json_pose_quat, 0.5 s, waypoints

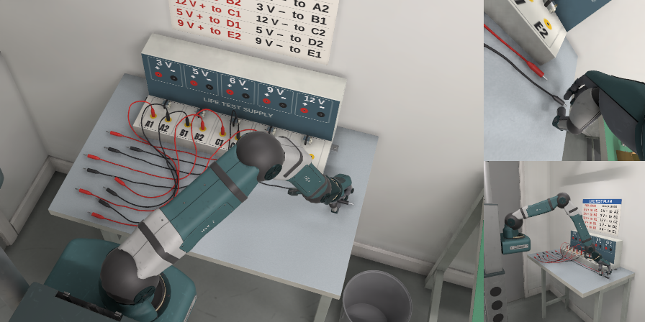R 584 -335 19, -6 -29 -96, 98 -19 0, 11, tips 17 29 106, 18 65 108, 6 44 74. Base. Camera -316 -374 1517, 52 20 -83, 36 -93 0
{"arm": {"position": [0.584, -0.335, 0.019], "rotation": [0.094, 0.763, 0.629, -0.115], "gripper": 0.011, "thumb": [0.017, 0.029, 0.106], "index": [0.018, 0.065, 0.108], "middle": [0.006, 0.044, 0.074]}, "base": [0.000, 0.000, 0.000]}

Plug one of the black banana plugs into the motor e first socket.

{"arm": {"position": [0.595, -0.337, 0.003], "rotation": [0.095, 0.764, 0.628, -0.115], "gripper": 0.010, "index": [0.018, 0.065, 0.107], "middle": [0.006, 0.044, 0.075]}}
